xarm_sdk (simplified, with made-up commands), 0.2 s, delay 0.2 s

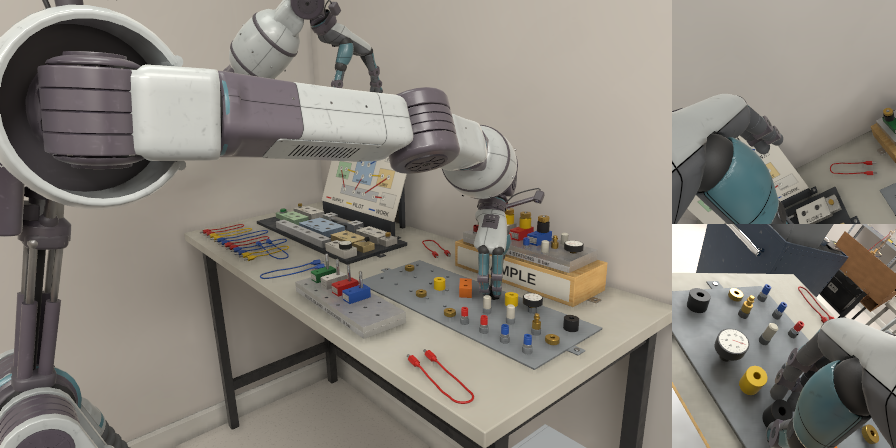R 788 -241 887, -3 -2 -100, -91 -41 3, 22, tips 21 35 154, 34 77 155, 9 76 155. L 752 159 1326, 0 0 -100, -100 0 0, 119, tips 22 14 152, 30 -130 154, 6 -130 154. Camera -125 -869 1372, 58 76 -29, 78 -62 -7
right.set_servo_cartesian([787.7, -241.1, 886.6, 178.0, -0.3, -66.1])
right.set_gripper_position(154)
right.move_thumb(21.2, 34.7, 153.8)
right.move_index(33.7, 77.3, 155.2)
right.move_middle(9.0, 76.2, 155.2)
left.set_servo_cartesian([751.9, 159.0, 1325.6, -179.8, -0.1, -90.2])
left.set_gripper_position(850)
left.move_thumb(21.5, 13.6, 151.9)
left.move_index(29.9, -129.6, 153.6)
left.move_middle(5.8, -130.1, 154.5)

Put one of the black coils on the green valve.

right.set_servo_cartesian([787.9, -241.1, 893.9, 178.0, -0.3, -66.1])
right.set_gripper_position(36)
right.move_thumb(22.4, 45.7, 151.5)
right.move_index(32.7, 72.3, 153.2)
right.move_middle(9.0, 74.2, 153.2)
left.set_servo_cartesian([752.1, 159.1, 1325.4, -179.8, -0.1, -90.2])
